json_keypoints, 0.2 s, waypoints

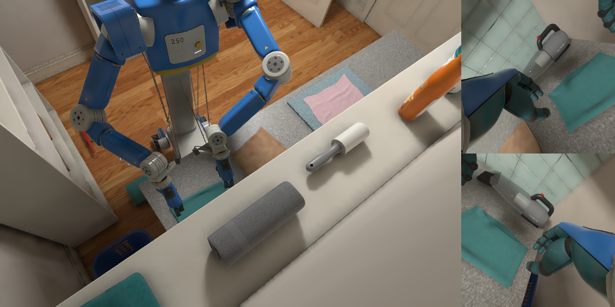R 607 -270 148, -1 0 -100, 100 5 -1, 30, tips 15 24 124, 21 70 125, 4 70 126. L 595 -57 149, 0 0 -100, -100 -5 0, 30, tips 15 -24 124, 21 -70 125, 4 -70 125. Base. Camera 952 -282 1290, -36 24 -90, 44 89 6
{"right": {"points": [607.2, -269.7, 268.1, 581.5, -271.4, 148.3, 631.7, -268.9, 148.0], "thumb": [15.0, 24.4, 124.2], "index": [21.0, 69.6, 125.5], "middle": [4.1, 69.8, 125.7]}, "left": {"points": [595.5, -57.3, 268.5, 570.3, -58.2, 148.5, 620.4, -55.9, 148.5], "thumb": [15.1, -24.4, 124.2], "index": [21.3, -69.6, 125.2], "middle": [4.3, -69.5, 125.3]}, "base": [0.0, 0.0, 0.000]}

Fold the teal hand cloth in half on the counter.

{"done": true}
